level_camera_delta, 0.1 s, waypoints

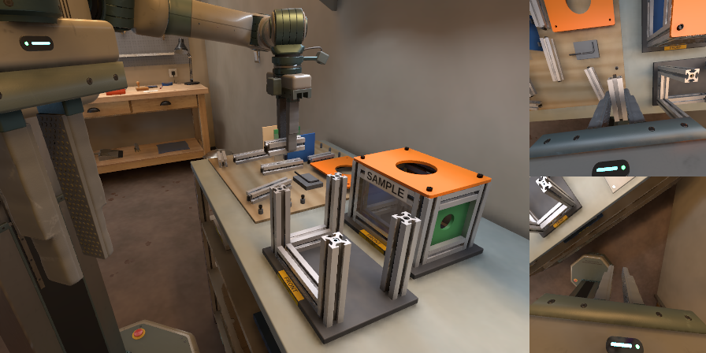R -151 149 194, 0 100 0, -32 0 -95, 20. L 49 234 719, 0 100 0, 43 0 -90, 29. Base. Camera 422, -1 41 91, 100 3 0

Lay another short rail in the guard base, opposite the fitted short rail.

R500500499500500500500 L540485370500494500489 B500500500
